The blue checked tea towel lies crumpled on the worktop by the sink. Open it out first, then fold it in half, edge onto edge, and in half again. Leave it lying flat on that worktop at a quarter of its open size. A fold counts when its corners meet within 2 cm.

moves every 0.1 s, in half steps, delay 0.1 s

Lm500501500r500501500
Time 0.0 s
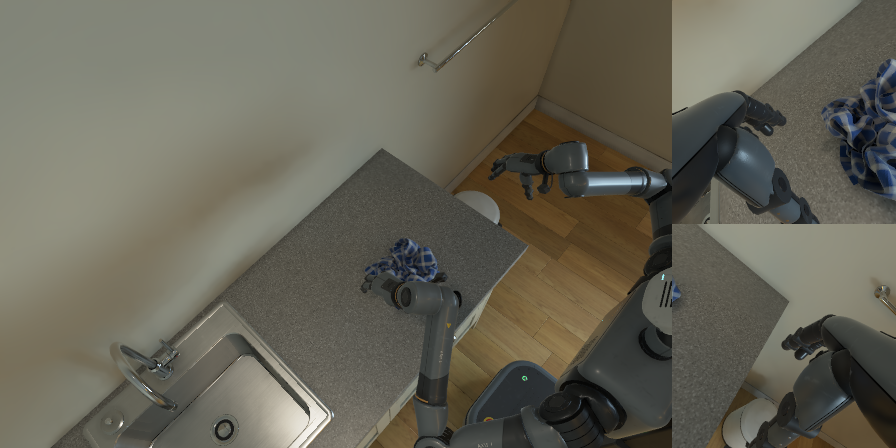C559 R596784444500600500429500571096t517487622i529606624m506607625r482607621e694780429 L505797367500600499572500430096t517513622i529394623m506393625r482393621e527797274

R496506500500494500500t500506502i499494501m500494500r501494500 L500502500t500495502i499506501m500506500r501506500
R489514502500486500500t500511502i499489501m500488500r501488500 L498506501500502500500t500489502i499511501m500512500r501512500
R483522503500478500500t500512501i499489501m500488500r501489500 L495512503500504500500i499511501m500512500r501512500
R479530504500472500500t500512500i499488500m500488500r501489500 L495514503500506500500t500489500i499512500m500512500r501512500
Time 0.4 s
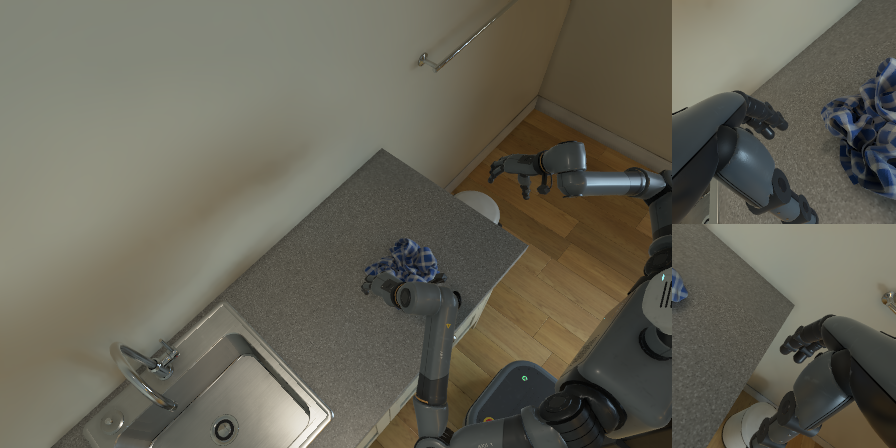C559 R595785444500600500426500567091t517493624i528599625m506601625r483600621e693781429 L505797367500600499571500430091t517507623i528401625m506400625r483400621e527797273

R475534506500466500500t500510500i499488500m500488500r501488500 L495516503500506500500t500490500i499512500m500512500r501512500
R474536507500464500500t500511500i499489500m500488500r501489500 L495516503502506499500t500490500i499511500m500512500r501512500
R474536507500466500500i500495500m500493500 L493518504502506499500t500489500i499511500m500512500r501512500
R474534504501466502500t500509500i500496500m500499500r500495500 L493516504500506500500t500490500i499512500m500512500r501512500
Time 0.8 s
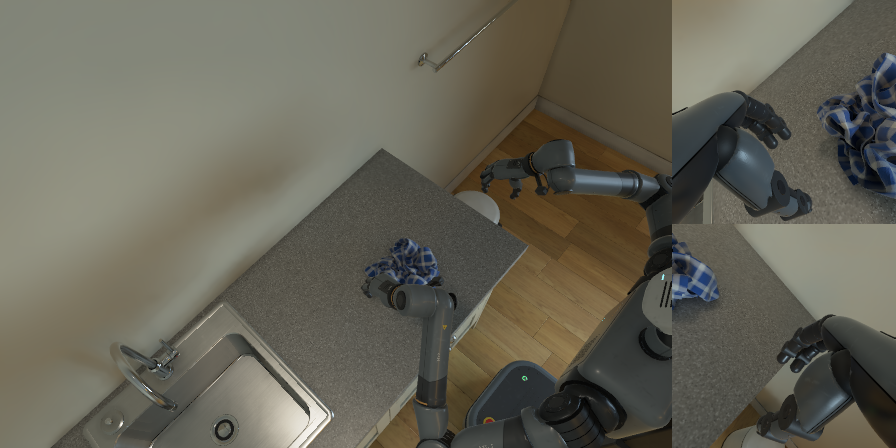C559 R589794446501600500410501544058t517509624i527583625m506583625r484584621e692785429 L504801368500600500567500426059t517493624i527417625m506417625r484418621e528798272

R474534504501466502500t500500499m500498500r500498500 L495516503500506500500t500490500i500505500m500505500r500505500
R475536506500466500500t500503500i500496500m500496500r500496500 L495516503501506502500t500491500i500505500m500505500r500504500
R474534507498466501500t500506500i500496500m500497500 L495516503501506502500t500494499i500506499m500503499r500502500
R475534506498466501500t501519498i499489499m500495499 L493516504500506500500t500500499i500502500m500502500
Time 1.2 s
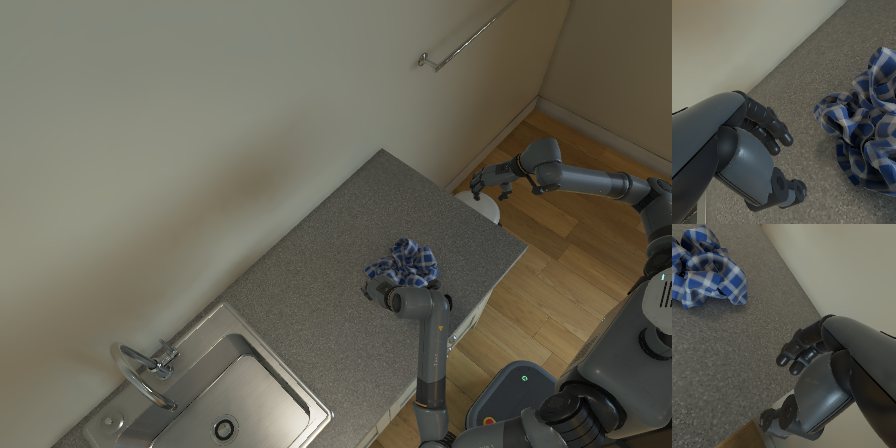C559 R584801447500600500402500519050t517514624i526579625m506580625r484580621e689788429 L502805369499600500564500423038t517481624i526427625m506426625r485426621e529799271

R479528504500472500500t500502500i500498500m500498500 L495514503502506499500t500497500i500502500m500501500
R483522503501478502500t500495500i500503500 L497510502t500487498i500506499m500503500
R491512501501486502500 L498506501500502500500t500499500i500499500m500501500
R498504501 Lm500499500
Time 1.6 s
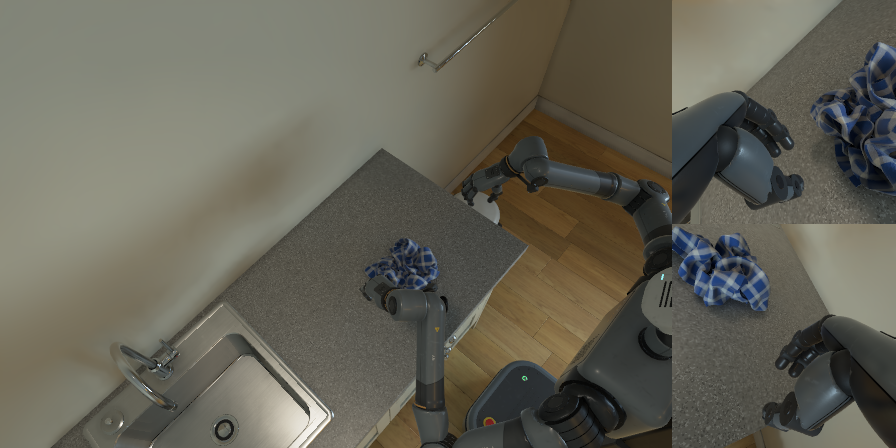C559 R579807448500600500400500500042t517518623i526577625m506578625r485578621e684791429 L501807370500600500561500421026t517473623i525432624m506429624r485427621e530800270

hold
Lm500499500
hold
L504514507
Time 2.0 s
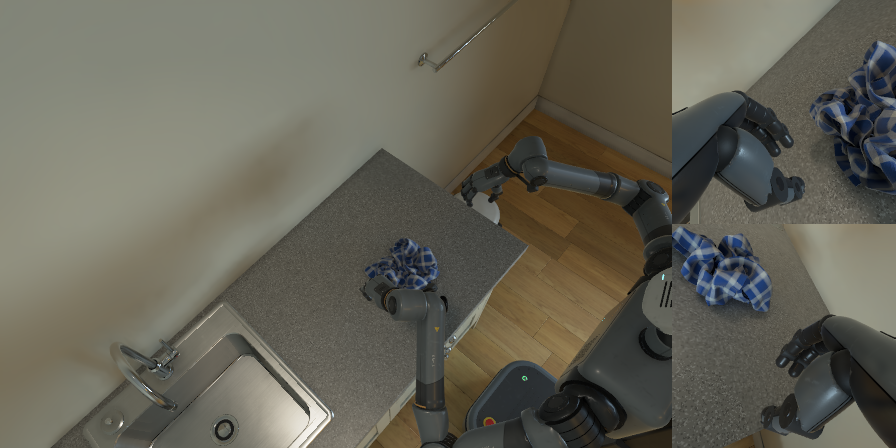C559 R579808448500600500400500499046t517516623i526578625m506578625r485578621e684791429 L501808370500600500561500421034t517478623i526428625m506428624r485427621e530800271

L512536519
L517558532
L523574540
L521574537
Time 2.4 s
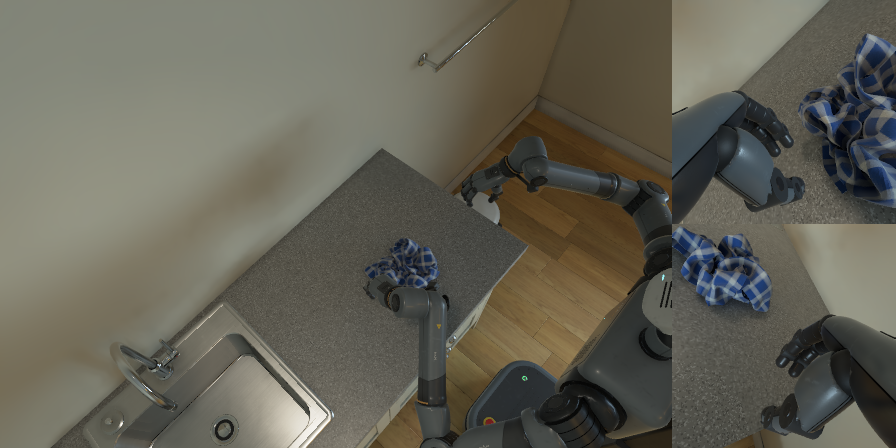C559 R579808448500600500400500499046t517516623i526578625m506578625r485578621e684791429 L504817375500600500561500421034t517479623i526428625m506428624r485427621e531803272

L515564524
L507554512
L503548505
L501546502
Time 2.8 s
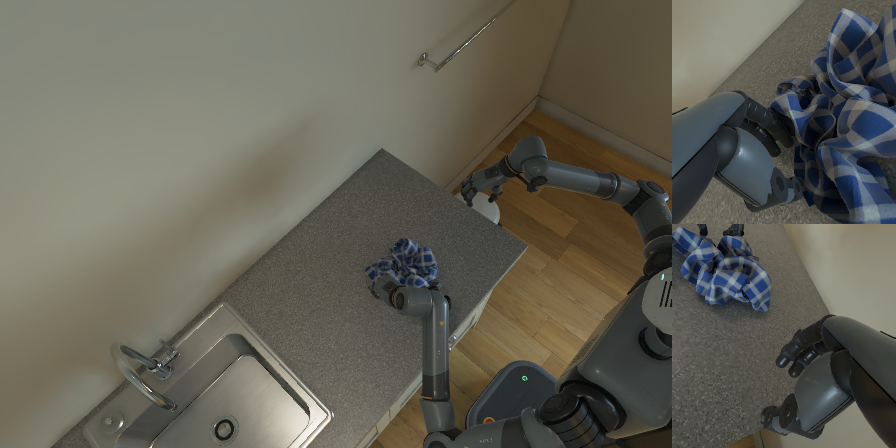C559 R579808448500600500400500499046t517516623i526578625m506578625r485578621e684791429 L507830379500600500561500421034t517479623i526428625m506428624r485427621e534808275

L501546502
L500532500
hold
hold
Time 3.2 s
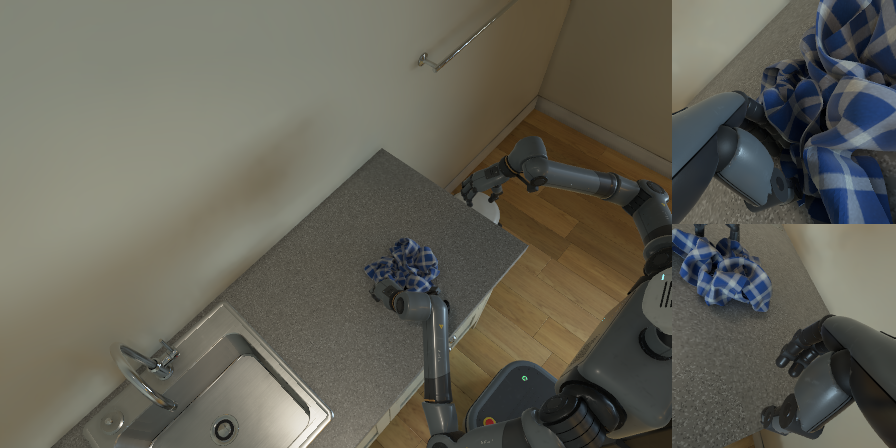C559 R579807448500600500400500499046t517516623i526578625m506578625r485578621e684791429 L507837380500600500561501421034t517479623i526428625m506428624r485427621e536811274

L500508500
hold
Lt499500501
hold
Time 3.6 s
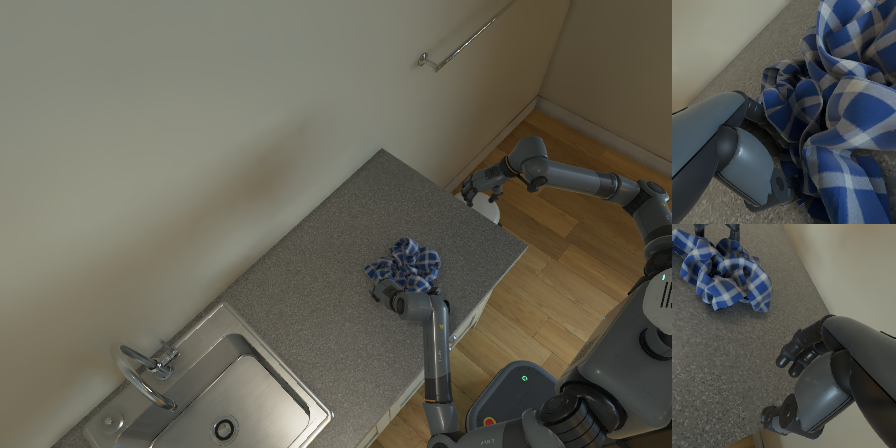C559 R579807448499600500400499499046t517516623i526578625m506578625r485578621e684791429 L507837380499600501561501421034t517479623i526428625m506428624r485427621e536811274

Lt500498500i500502500m500502500r500503500
Lt500495500i500505500m500505500r500505500
Lr500505500
Lt500495500i500505500m500505500r500505500
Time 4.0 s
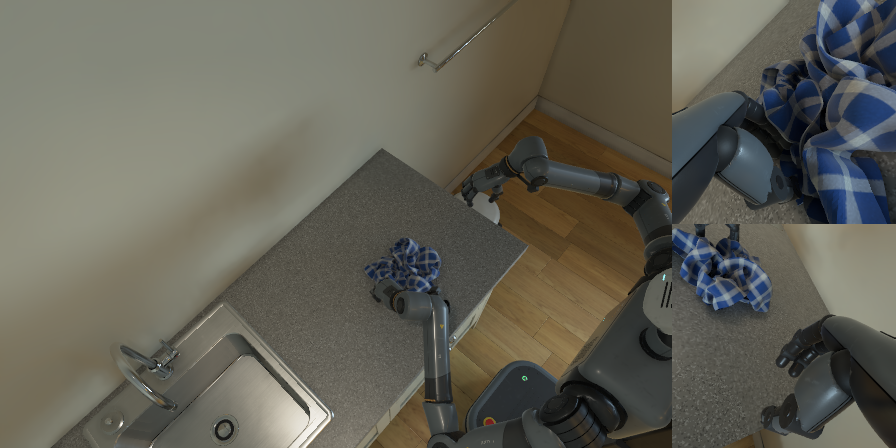C559 R579807448499600500400499499046t517516623i526578625m506578625r485578621e684791429 L507837380500600500561500421029t516477624i526431625m506431624r485431621e536811274

Lt500495500i500505500m500505500r500505500
Lt501495500i500505500m500505500r500505500
Lt501495500i499505500m500505500r500505500
Lt501494500i499506500m500505500r500505500
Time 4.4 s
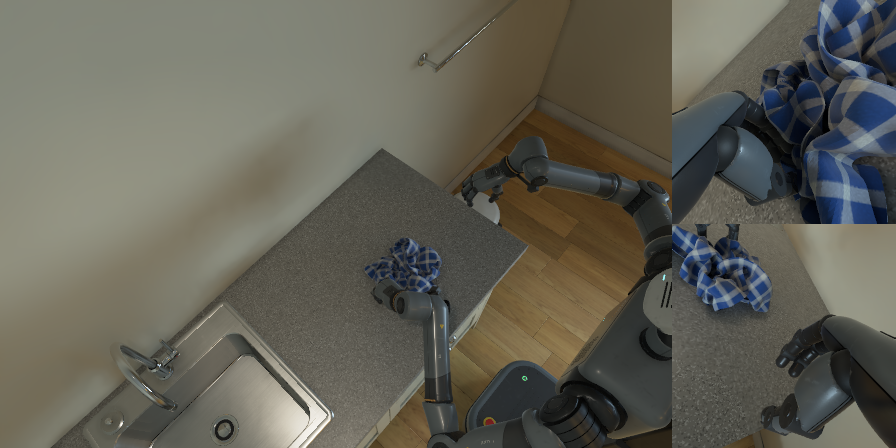C559 R579807448499600500400499499046t517516623i526578625m506578625r485578621e684791429 L507837380500600500561500421020t516472624i525436625m506437624r486437621e536811274

Lt500494500i499506500m500505500r500505500
Lt500494500i499506500m500505500r500506500
Lt500493499i499507499m500505500r500506500
Lt500493499i499507499m500505500r501506500
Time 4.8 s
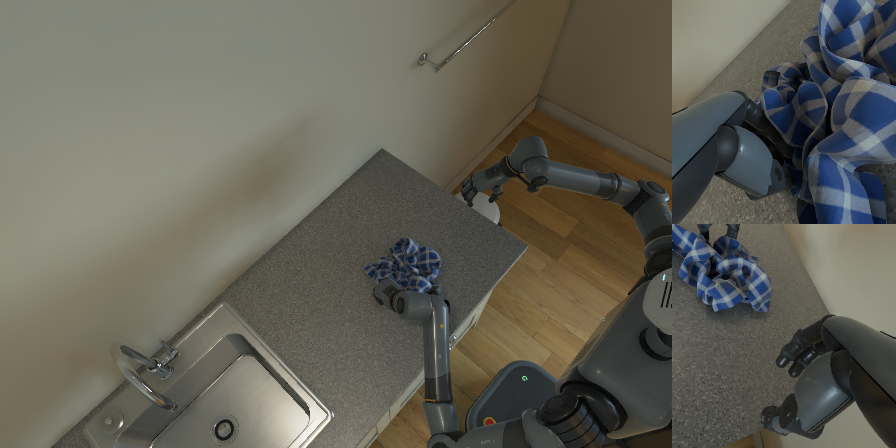C559 R579807448499600500400499499046t517516623i526578625m506578625r485578621e684791429 L507837380500600501561501421009t516467624i524442625m506443625r487444621e536811274

Lt501493499i499507499m500505500r501506500
Lt501494500i499506500m500505500r501506500
Lt501494500i499506499m500505500
Lt501493500i500501500m500504500
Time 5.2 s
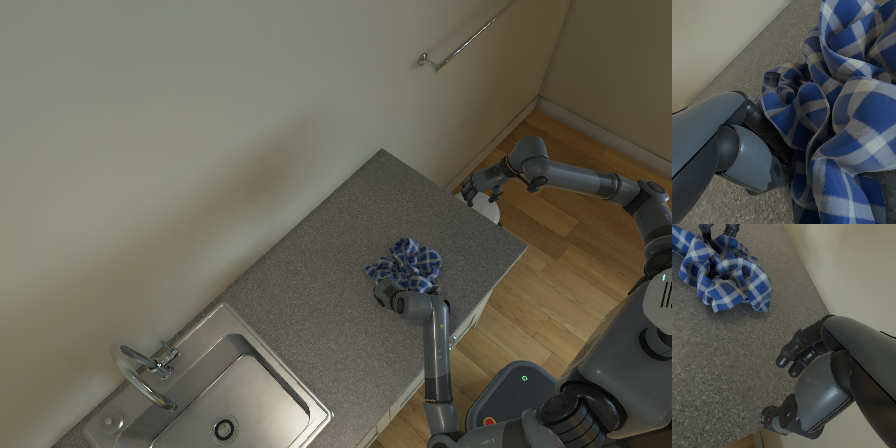C559 R579807448499600500400499499046t517516623i526578625m506578625r485578621e684791429 L507837380500600501561501421000t516463624i524447625m506450625r487451622e536811274

Lt502485495i499510497m500504498
Lt504472488i499518493m500508496
Lt506463481i498524489m500511494
hold
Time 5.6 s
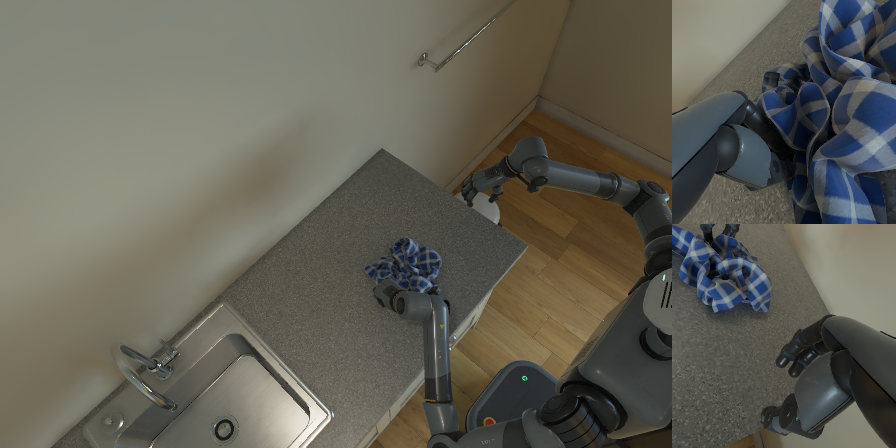C559 R579807448499600500400499499046t517516623i526578625m506578625r485578621e684791429 L507837380500600501561501421000t515460624i524449625m506452624r487453621e536811274

hold
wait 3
L499506498
R498492501e500490500 L499500498e500490496
R498478501e500476500 L499486498e500478496
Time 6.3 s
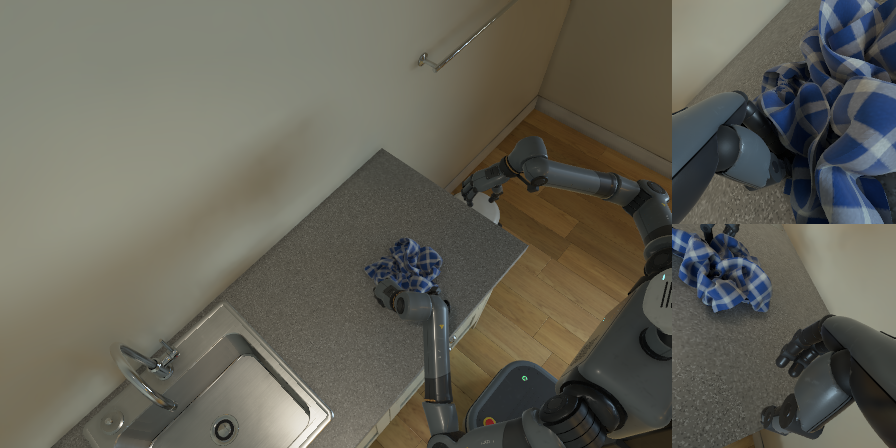C559 R579807448499600500400499499046t517516623i526578625m506578625r485578621e684791429 L507838380500600500561500421000t514458623i524452624m506452625r487453621e536811274

R499464498e500464500 L499466498e501466497
R501452497e498456501 L502450499e498458501
R502446499e497454502 L502444499e497454502
R501454502e498458501 L500452500e498456501
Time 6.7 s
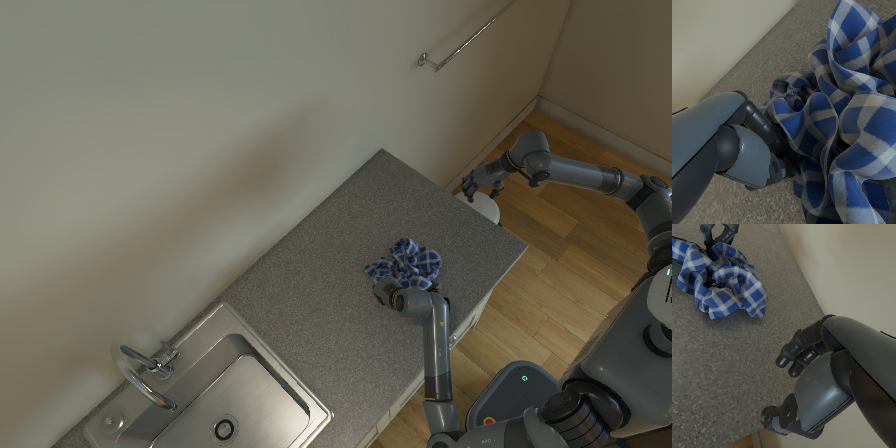C559 R579800448500600500400500499046t517516623i526578625m506578625r485578621e684784429 L507831380500600500561500421000t514458623i524452624m506452625r487453621e536804274

R498462501e500460500 L498460501e502460499
R500462500e500458500 L500462500e502460499
R502458499e500458500 L500458500e499458498
R502458499e500460500 L502458499e500458500
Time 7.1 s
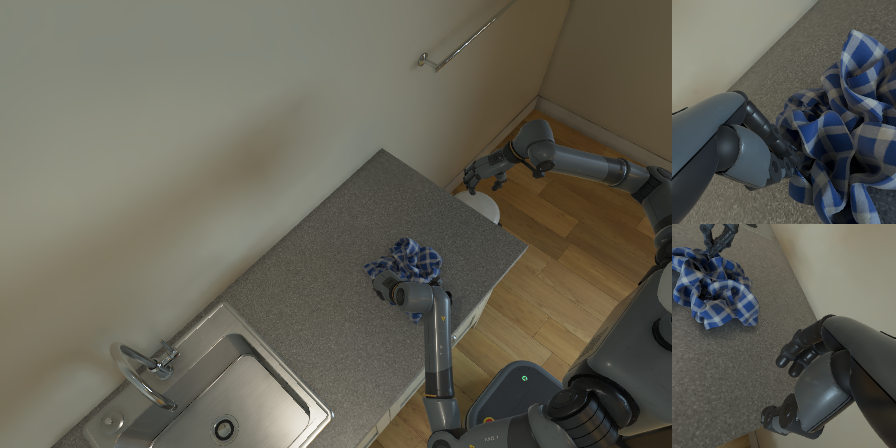C559 R579790448500600500400500499046t517516623i526578625m506578625r485578621e684774429 L507821380500600500561500421000t514458623i524452624m506451625r487453621e536795274

R500458500e498458501 L502458499e500460500
R500460500e500460500 L500460500e502460499
R500470500e502464499 L500470500e503462498
R500484500e503474498 L500484500e503474498
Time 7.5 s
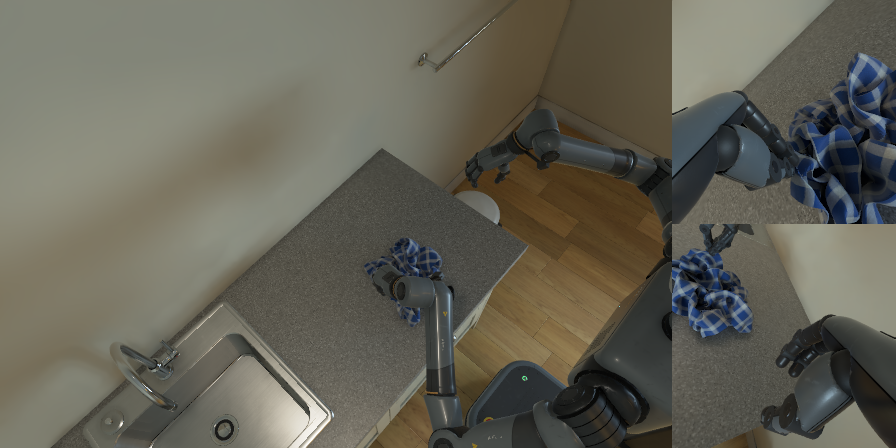C559 R579781448500600500400500499046t517516623i526578625m506578625r485578621e684765429 L507812380500600500561500421000t514458623i524453624m506451625r487453621e536786274

Re502490499
hold
hold
hold
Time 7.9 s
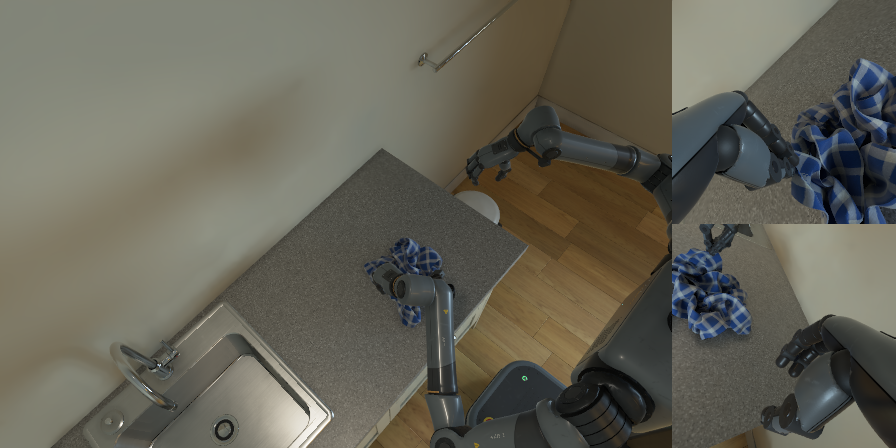C559 R579779448500600500400500499046t517516623i526578625m506578625r485578621e684762429 L507810379500600500561500421000t514458623i524453624m506451625r487453621e536782273

hold
L500494500
L501474506504500502500
L505450516505500504500
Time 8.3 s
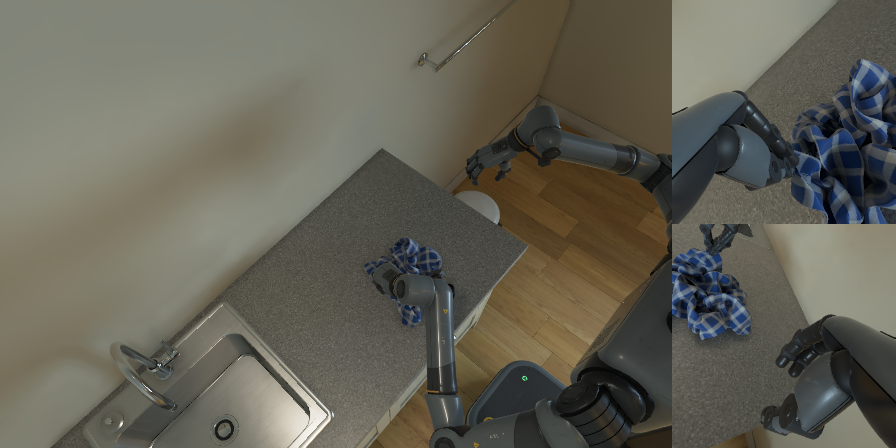C559 R579779448500600500400500499046t517516623i526578625m506578625r485578621e684762429 L507810380500600500561500421000t514458623i524453624m506451625r487453621e536782274

L508424524508500505500
L508406528510502505500
L509400530510502508500
L510398531510502508500
